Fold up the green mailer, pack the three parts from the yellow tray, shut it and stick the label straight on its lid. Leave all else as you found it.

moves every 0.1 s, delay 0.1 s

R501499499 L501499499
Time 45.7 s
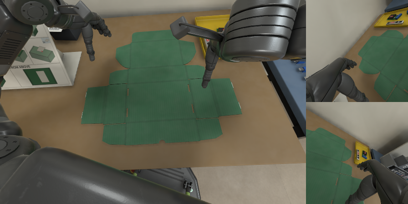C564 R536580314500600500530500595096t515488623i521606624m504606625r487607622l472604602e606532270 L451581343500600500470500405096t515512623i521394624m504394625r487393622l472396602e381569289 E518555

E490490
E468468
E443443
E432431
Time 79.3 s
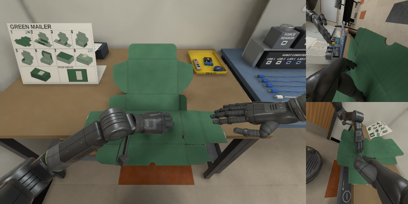C547 R573595303500600501410499543043t555591568i527644597m505653602r482644598l461625584e637557231 L504618325507581558400505504092t510506624i519398625m504400625r487398622l472400604e410608275 E500537

hold
Rt499500500 Lt505494501i502506501
L499506501t506497501i502503501m500499500 B498500500
L499506504t506499501 B496500500
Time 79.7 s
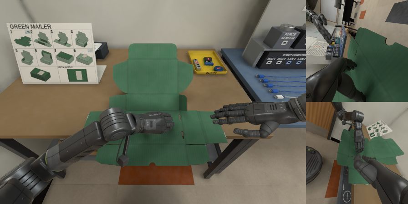C547 R573595303500600500410500543043t556591568i527644597m505653602r482644598l461625584e637557231 L504618325506581558400505504088t509503625i519399625m504402625r487398622l472400604e410608274 E500537

L498506506t506500501i502502501m500498500 B494500500
Rt501500500 L498506509t506501501i502501501 B491500500
Rt502500500 L498506511t506502500 B489500500
L498506512 B488500500
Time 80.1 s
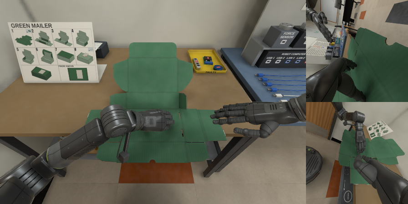C547 R573596303500600500410500543043t555591568i527644597m505653602r482644598l461625584e637557230 L504618327507581558400505504088t509503625i519400626m504400625r487398622l472400604e411607275 E500537

Rt499500500 L498506514t506501500 B486500500
L498506515t506498501i502502500m500501500 B485500500
L498506515t506498501 B485500499
L498506515t506500501i502501500 B485500499
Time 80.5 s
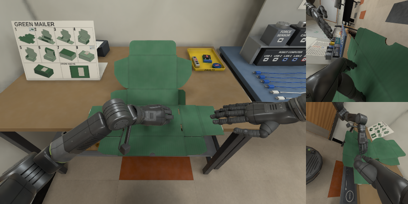C547 R573595303500600500410500543043t555591568i527644597m505653602r482644598l461625584e637557232 L504618334506581558400505504088t509503625i519400626m504400625r487398622l472400604e412606278 E500537

Rt501500500 L498506516m500499500 B485501500
Rt502500500 L498506515t506501500 B485501500
L498506514t506502500 B487500500
Rt499500500 L498506512 B488500500
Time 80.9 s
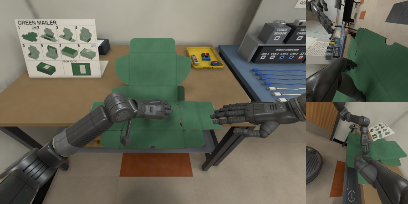C547 R573595303500600500410500543043t556591568i527644597m505653602r482644598l461625584e637557231 L504618340506581558400505504088t509503625i519399625m504400625r487398622l472400604e413604281 E500537

Rt499500500 L498506510t506503500i502501501 B490500500
L498506508 B492500500
L498506505 B494500500
Rt501500500 L498506503
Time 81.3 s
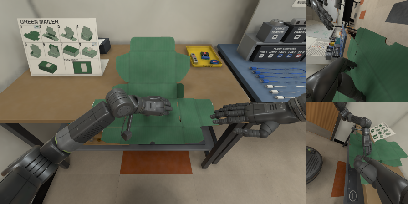C547 R573595303500600500410500543043t555591568i527644597m505653602r482644598l461625584e637557231 L504618344506581558400505504089t509504625i519400626m504400625r487398622l472400604e414603282 E500537

Rt502500500 Lt506498501i502502500m500501500
Lt506496501i502504501
Rt499500500
L498506500t505498501i501503501
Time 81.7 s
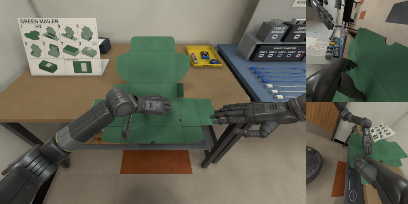C547 R573595303500600500410500543043t557591568i527644596m505653602r482644598l461625584e637557231 L504618345506581558400505504089t510503625i519399625m504400625r487398622l472400604e415603282 E500537

Lt505500501i501502501
Lt505501500m500499500
Rt501500500
Rt502500500 Lt505499500i501503500m499500500
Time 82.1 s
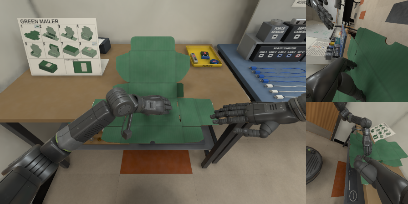C547 R573595303500600500410500543043t555591568i527644596m505653602r482644598l461625584e637557231 L504618345506581558400505504088t510503625i519399626m504400625r487398622l472400604e415603282 E500537

Lt505494502i501505501m500502500
Rt499500500 L498506499499499501500t505491502i501506501
L498506500t505493501i501505501
L499500500500500500500t505497501i501504501
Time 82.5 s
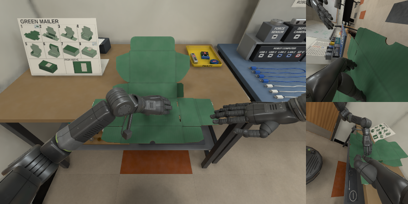C547 R573595303500600500410500543043t556591568i527644596m505653602r482644598l461625584e637557231 L504618345506581558400505504088t510503625i519399625m504401625r487398622l472400604e415603282 E500537

Lt505499501i501502501m500499500
Rt501500500e499506501 Lt504501500
Rt502500500 Lt503502500i501499500m500498500
Re499511501
